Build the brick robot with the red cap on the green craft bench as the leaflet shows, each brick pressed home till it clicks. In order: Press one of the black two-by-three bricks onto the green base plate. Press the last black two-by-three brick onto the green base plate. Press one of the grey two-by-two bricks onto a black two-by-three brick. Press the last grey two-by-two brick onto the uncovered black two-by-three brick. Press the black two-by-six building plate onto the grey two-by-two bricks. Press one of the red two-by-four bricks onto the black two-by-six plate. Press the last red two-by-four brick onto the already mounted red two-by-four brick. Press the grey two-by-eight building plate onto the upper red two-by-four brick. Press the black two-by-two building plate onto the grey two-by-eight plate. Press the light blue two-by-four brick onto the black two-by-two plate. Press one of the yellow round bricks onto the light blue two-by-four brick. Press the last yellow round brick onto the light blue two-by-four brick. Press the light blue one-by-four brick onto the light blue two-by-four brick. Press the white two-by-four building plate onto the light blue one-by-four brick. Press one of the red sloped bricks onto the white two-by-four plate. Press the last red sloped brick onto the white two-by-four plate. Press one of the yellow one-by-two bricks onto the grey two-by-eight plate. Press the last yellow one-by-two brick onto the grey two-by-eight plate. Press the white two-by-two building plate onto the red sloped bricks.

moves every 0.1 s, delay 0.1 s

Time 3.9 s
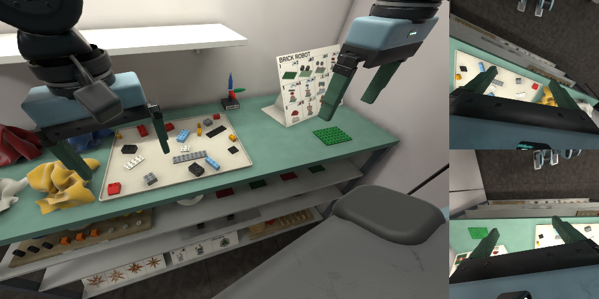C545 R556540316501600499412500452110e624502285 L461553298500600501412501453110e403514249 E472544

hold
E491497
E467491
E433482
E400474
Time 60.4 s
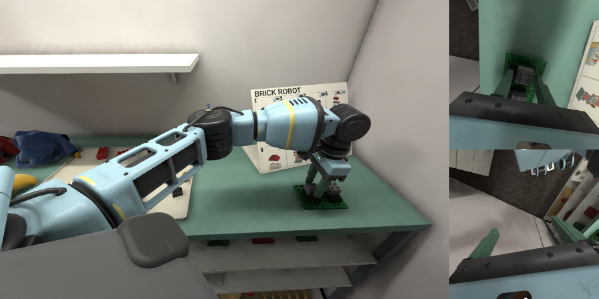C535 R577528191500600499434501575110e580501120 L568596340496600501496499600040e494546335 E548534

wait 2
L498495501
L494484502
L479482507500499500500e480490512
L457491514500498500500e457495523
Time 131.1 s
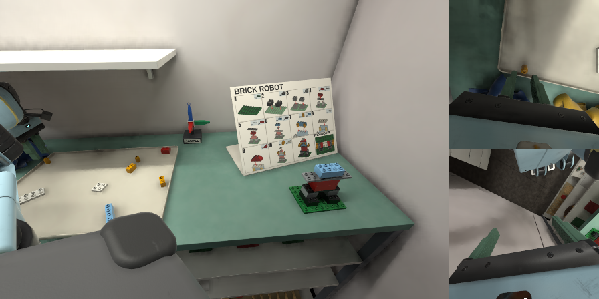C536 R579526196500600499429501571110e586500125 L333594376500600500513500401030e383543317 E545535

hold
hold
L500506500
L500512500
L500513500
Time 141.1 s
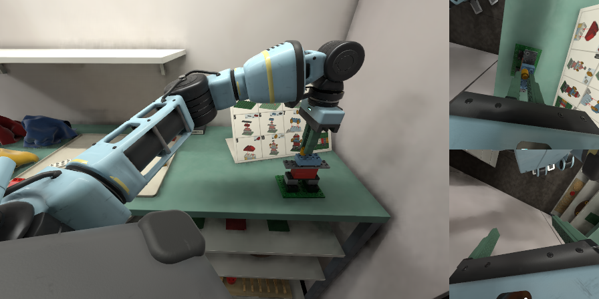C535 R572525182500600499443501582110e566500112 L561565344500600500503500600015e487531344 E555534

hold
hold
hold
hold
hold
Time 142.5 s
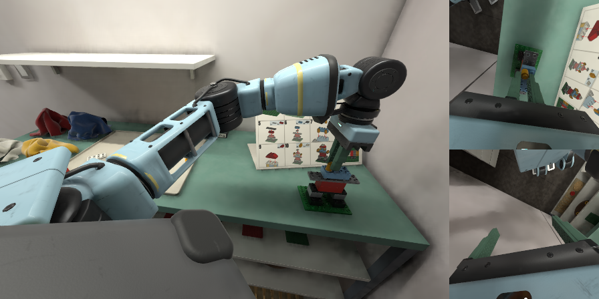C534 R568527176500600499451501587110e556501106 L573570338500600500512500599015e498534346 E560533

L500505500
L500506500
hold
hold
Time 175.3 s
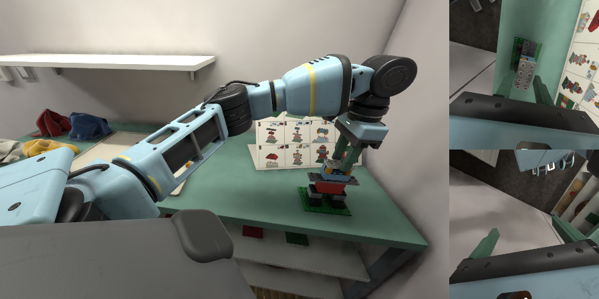C534 R568528176500600499451501587110e556502106 L577567339500600500513500599040e503534343 E560533

L464496522500498500500e466499520
L454511528500493500505e452507526
L453524528500489500500e450513523
L456532526500485500500
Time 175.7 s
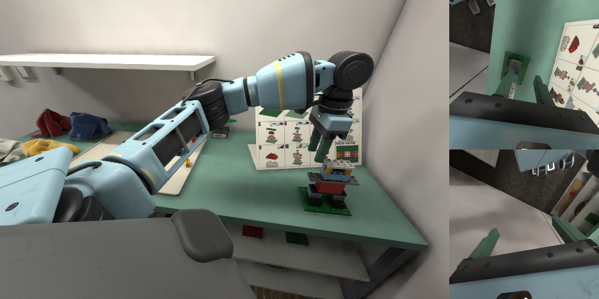C534 R568529176500600499451501587110e556502106 L560571350501600500504500600045e485536352 E560533

L456540525500482501497
L457537525500481500500
L457538525500479500500
L456534528500477500500
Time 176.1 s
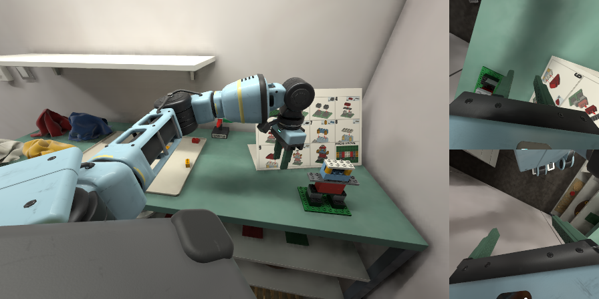C534 R568528176500600499451501587110e556502106 L544585360500600500480500598042e470542357 E560533

L455527532500477501500
L455517536500476501500
L455508540500475500500
L455502542500475500500e466497496
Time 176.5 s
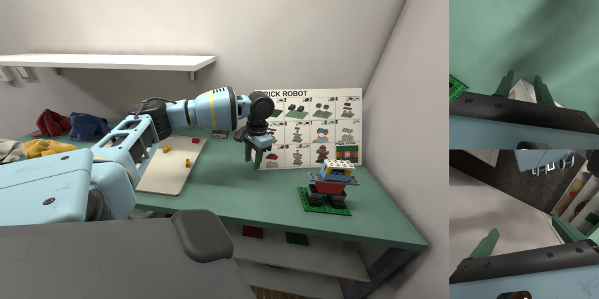C534 R568528176500600499451501587110e556502106 L524595374500600500446500584042e451547358 E560533

L454500543500475500500
L455499543500477500500
L455500543500477501500
L455500543501478501500
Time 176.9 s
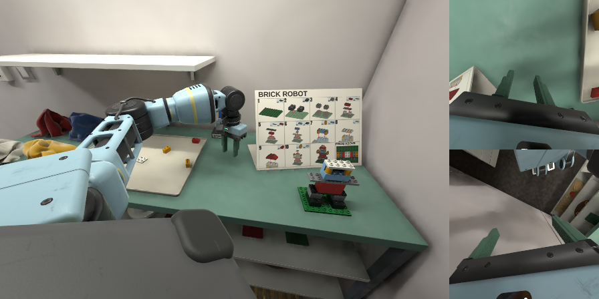C534 R568528176500600499451501587110e556502106 L505596393500600499420501560042e438547356 E560533

L455500543501479500500
L454499543501481500500
L455499543501483500500
L457500541501486500500
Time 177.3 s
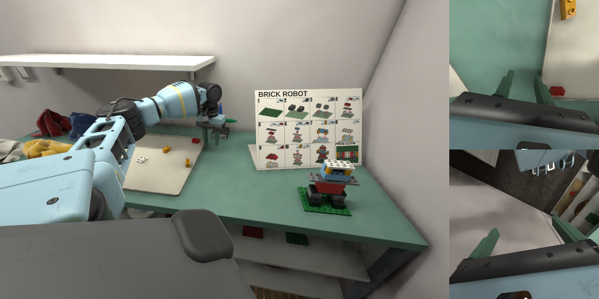C534 R568528176500600499451501587110e556502106 L485595412500600500405500533042e433547355 E560533

L462500538500490501500
L469502531500494501500
L480504520
L490504511
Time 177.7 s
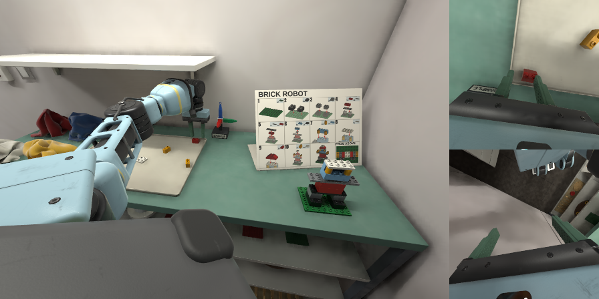C534 R568528176500600499451501587110e556502106 L469597427500600499402500519042e439547356 E560533

L497502505501500500500
Le499496500
hold
hold
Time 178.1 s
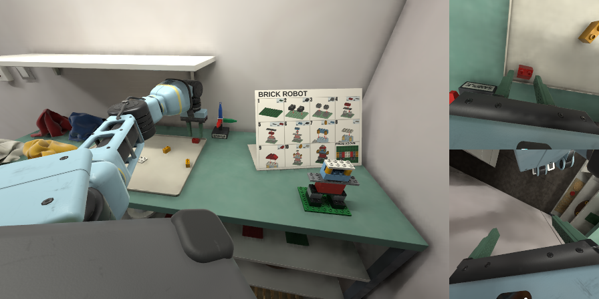C534 R568528176500600499451501587110e556502106 L468597428500600500402500519042e440547357 E560533

hold
L499507501
L499514501
L499516500
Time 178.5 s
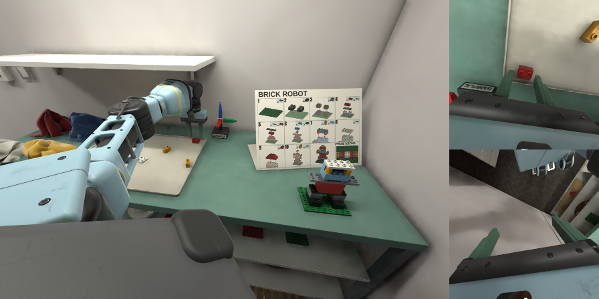C534 R568528176500600499451501587110e556502106 L467599428500600500402500519042e439547357 E560533

L500513500
L500508500
L500504500500500500460
L500502500500500500460
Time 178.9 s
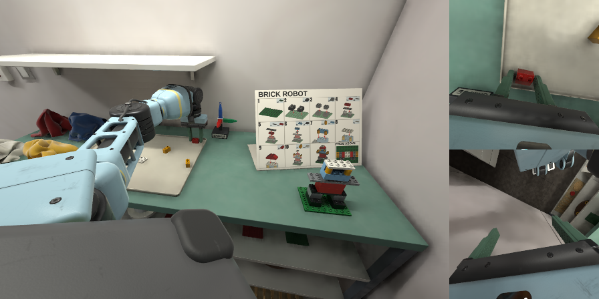C534 R568528176500600499451501587110e556502106 L467604428500600500402500519042e440548357 E560533

L500501500500500500462
L500500500
L500498500
L500488500
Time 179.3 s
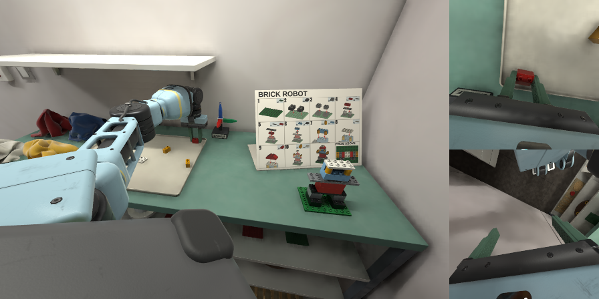C534 R568528176500600499451501587110e556502106 L467604428500600500402500519031e440549357 E560533

L503478497500501500500
L517480484500503500500
L532487470500506500500
L541494460500510500500
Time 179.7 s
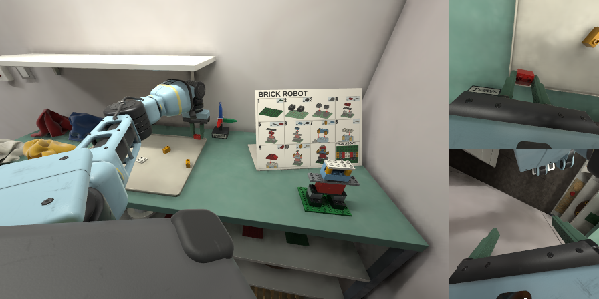C534 R568528176500600499451501587110e556502106 L472597424500600500403500522031e437547356 E560533

L545498456499515500500
L549500454499518500500
L549501454499520500500
L549501453499522499500
